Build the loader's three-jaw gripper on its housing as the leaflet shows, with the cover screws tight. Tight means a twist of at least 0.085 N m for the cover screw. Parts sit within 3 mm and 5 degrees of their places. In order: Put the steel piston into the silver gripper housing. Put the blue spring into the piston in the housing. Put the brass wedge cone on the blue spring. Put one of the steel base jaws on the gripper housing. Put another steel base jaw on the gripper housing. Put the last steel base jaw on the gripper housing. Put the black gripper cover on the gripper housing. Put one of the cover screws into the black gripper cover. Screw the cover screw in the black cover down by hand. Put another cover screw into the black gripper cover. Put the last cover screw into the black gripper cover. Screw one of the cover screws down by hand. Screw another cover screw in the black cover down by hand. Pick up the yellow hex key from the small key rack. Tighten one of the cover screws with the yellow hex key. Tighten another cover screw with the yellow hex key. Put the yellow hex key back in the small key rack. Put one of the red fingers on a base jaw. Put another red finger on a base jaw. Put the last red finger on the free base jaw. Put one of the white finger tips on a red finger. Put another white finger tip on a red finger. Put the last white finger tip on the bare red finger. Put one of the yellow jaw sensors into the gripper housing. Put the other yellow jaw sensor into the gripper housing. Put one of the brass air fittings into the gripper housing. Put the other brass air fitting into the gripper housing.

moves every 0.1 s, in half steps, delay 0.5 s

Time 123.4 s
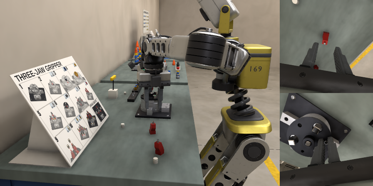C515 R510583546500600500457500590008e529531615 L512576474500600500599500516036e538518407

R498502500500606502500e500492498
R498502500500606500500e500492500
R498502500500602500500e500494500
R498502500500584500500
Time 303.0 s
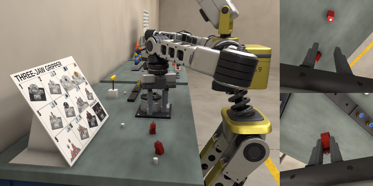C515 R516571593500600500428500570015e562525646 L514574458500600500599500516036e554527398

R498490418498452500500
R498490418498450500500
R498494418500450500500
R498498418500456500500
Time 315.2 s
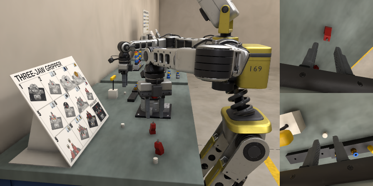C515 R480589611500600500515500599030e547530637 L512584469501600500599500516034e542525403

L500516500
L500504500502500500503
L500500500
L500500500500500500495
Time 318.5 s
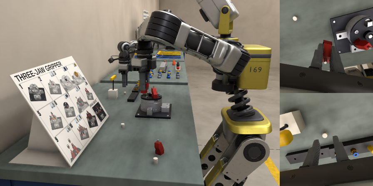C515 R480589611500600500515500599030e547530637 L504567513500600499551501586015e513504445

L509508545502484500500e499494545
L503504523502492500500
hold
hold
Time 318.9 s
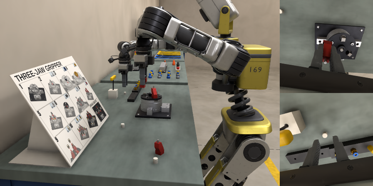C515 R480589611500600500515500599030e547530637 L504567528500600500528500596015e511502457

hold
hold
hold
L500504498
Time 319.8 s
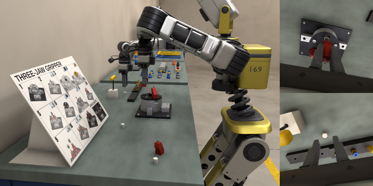C515 R480589611500600500515500599030e547530637 L506569539500600500516500599015e510501468

L500516500500498500500
L500512500
hold
hold
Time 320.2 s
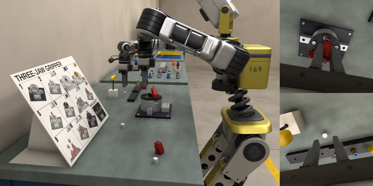C515 R480589611500600500515500599030e547530637 L506572538500600500516500599015e509502468

L500500500
hold
hold
hold
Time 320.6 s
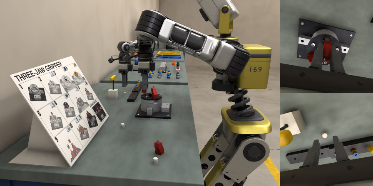C515 R480589611500600500515500599030e547530637 L506575538500600500515500599015e509504468

L500502502
hold
L498502500
L498502500
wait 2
L500500500
hold
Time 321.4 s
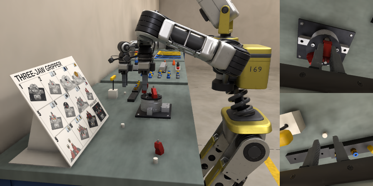C515 R480589611500600500515500599030e547530637 L506576539500600500515500599015e509504468

hold
L500502500
L502504498
L500506498
L498506498
L500506500
L500504500
L500502500
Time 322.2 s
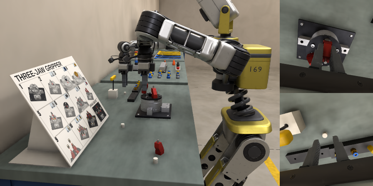C515 R480589611500600500515500599030e547530637 L506576539500600500515500599015e508505468

hold
hold
hold
hold
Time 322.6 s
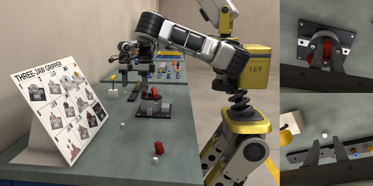C515 R480589611500600500515500599030e547530637 L506577538500600500515500599015e508505468

L500502500
L500506500
L500508502
L500508502
L500508500
L500508500
L500510500
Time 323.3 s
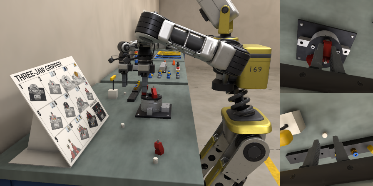C515 R480589611500600500515500599030e547530637 L506578538500600500515500599015e508506468

L500510500
L500512500
hold
hold
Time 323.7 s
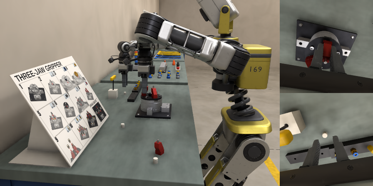C515 R480589611500600500515500599030e547530637 L506579538500600500515500599015e508506469

hold
L500510500
L500506500
L500504500
L500502500
L500498500
L500496500
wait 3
L502498500500500500515
hold
L500500500
hold
hold
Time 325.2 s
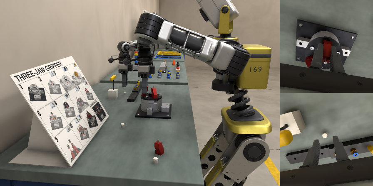C515 R480589611500600500515500599030e547530637 L506579538500600500515500599015e508506469

hold
hold
hold
L502480500
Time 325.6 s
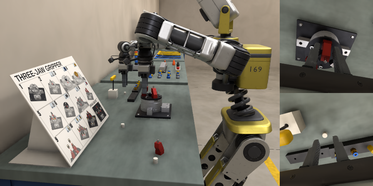C515 R480589611500600500515500599030e547530637 L506579538500600500515500599030e508506469

L502458498
L502438490500502500500
L501434476500508500500
L504454450500528500500
L505482425498548500505
L504496411500556500500
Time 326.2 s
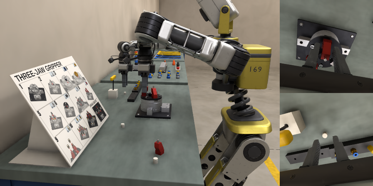C515 R480589611500600500515500599030e547530637 L506575538500600500515500599030e509504468

L506498407500556500500
L507498404500554500500e527514406
L505500403498554500500
L505500403498554500500
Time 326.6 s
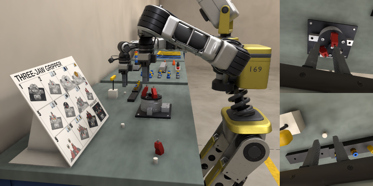C515 R480589611500600500515500599030e547530637 L507565531500600500529500596030e511501461

L507502405498554500500
L509504406500554500503
L510506408500554498500
L508514410498552500497
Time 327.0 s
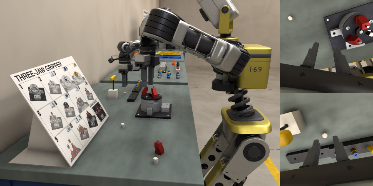C515 R480589611500600500515500599030e547530637 L508565510500600500565500576035e514504441

L504520409498552500500
L504524409498552500500
L506526409500550500500
L508528408498550500500
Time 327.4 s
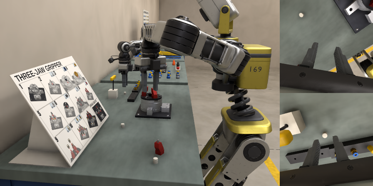C515 R480589611500600500515500599030e547530637 L510565487500600501592500539038e528513417

L508528408498552500503
L510526408498552500500
L510524408500552500500
L509528414500550500500
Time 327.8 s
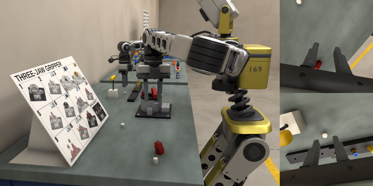C515 R480589611500600500515500599030e547530637 L511570470500600500600500506035e539521406

L509532426498548500500e567532491
L506538448498536500500
L504538470500522500500
L502524488500512500500
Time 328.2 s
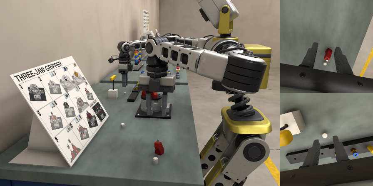C515 R480589611500600500515500599030e547530637 L513576450500600500595500469038e558530397

hold
L500500500
hold
L500502500498500500497
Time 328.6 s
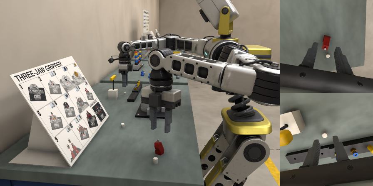C515 R480589611500600500515500599030e547530637 L515584435500600501580500441038e574537394

L496508499498500500507
L495516497500500500495
L493524496
L493532496
L496538499
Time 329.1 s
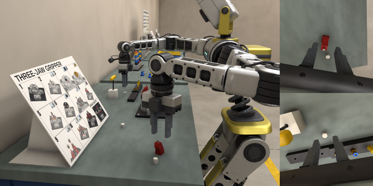C515 R480589611500600500516500599030e547530637 L515585435500600500579500439038e574537394

L500538500500500502496
L500532500
L500522500
L500512500
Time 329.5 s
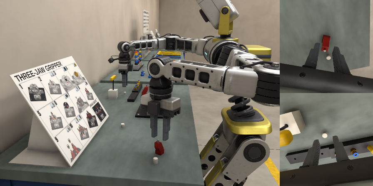C515 R480589611500600500515500599030e547530637 L514588434500600500579500439030e574537394

hold
hold
hold
L500500500500500500474
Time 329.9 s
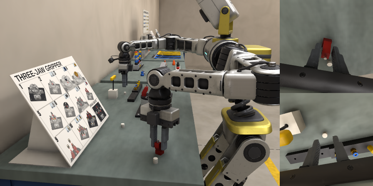C515 R480589611500600500515500599030e547530637 L514597434500600500579500439026e573536394

hold
hold
hold
hold
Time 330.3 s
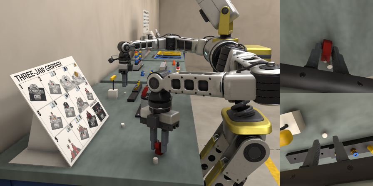C515 R480589611500600500515500599030e547530637 L514598434500600500579500439026e573536394

hold
L498480502
L498458508
L502446531
L507444558500502500500
L509450575
